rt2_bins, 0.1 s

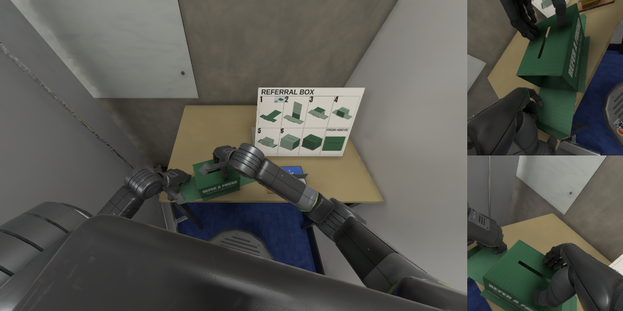R 336 140 907, -7 16 -99, 82 57 3, 57, tips 15 11 124, 21 83 125, 4 84 125, -13 84 122, -28 86 109. L 244 284 819, -16 10 -98, -96 20 18, 41, tips 14 -7 117, 15 -84 118, 6 -43 74, -10 -40 66, -21 -39 59. Base. Head 14 55. Camera 62 18 1421, 55 14 -82, 24 -97 0

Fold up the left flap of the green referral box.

0 128 128 128 128 128 128 90 128 128 128 128 128 128 128 128 128 128 128 128 128 128 128 130 127 127 126 126 142 145 128 128 128 128 128 128 128 128 128 128 128 128 128 128 128 128 128 128 128 128
